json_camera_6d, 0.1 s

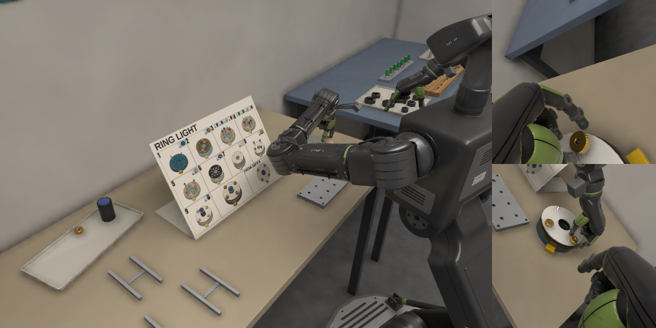R 547 -187 1298, 1 84 54, -98 -10 18, 72, tips 15 -12 123, 15 105 124, 7 44 75, -10 40 67, -21 39 59. L 309 -105 1425, 2 83 55, -22 54 -81, 8, tips 1 -31 125, 29 -64 125, 7 -45 72, -10 -41 65, -22 -40 58. Base. Camera 1614, -2 -83 -55
{"right": {"position": [0.547, -0.187, 1.298], "rotation": [-0.204, 0.533, -0.821, -0.979, -0.102, 0.177], "gripper": 0.072, "thumb": [0.015, -0.012, 0.123], "index": [0.015, 0.105, 0.124], "middle": [0.007, 0.044, 0.075], "ring": [-0.010, 0.040, 0.067], "little": [-0.021, 0.039, 0.059]}, "left": {"position": [0.309, -0.105, 1.425], "rotation": [0.975, 0.107, -0.197, -0.223, 0.542, -0.810], "gripper": 0.008, "thumb": [0.001, -0.031, 0.125], "index": [0.029, -0.064, 0.125], "middle": [0.007, -0.045, 0.072], "ring": [-0.010, -0.041, 0.065], "little": [-0.022, -0.040, 0.058]}, "base": [0.000, 0.000, 0.000]}

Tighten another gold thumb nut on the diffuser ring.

{"right": {"position": [0.547, -0.187, 1.297], "rotation": [-0.205, 0.535, -0.820, -0.979, -0.102, 0.178], "gripper": 0.072, "thumb": [0.016, -0.012, 0.123], "index": [0.015, 0.106, 0.124], "middle": [0.007, 0.044, 0.075], "ring": [-0.010, 0.040, 0.067], "little": [-0.021, 0.039, 0.059]}, "left": {"position": [0.309, -0.104, 1.425], "rotation": [0.974, 0.107, -0.197, -0.223, 0.543, -0.810], "gripper": 0.017, "thumb": [0.016, -0.025, 0.125], "index": [0.015, -0.069, 0.125], "middle": [0.007, -0.045, 0.072], "ring": [-0.010, -0.041, 0.065], "little": [-0.021, -0.040, 0.058]}, "base": [0.000, 0.000, 0.000]}
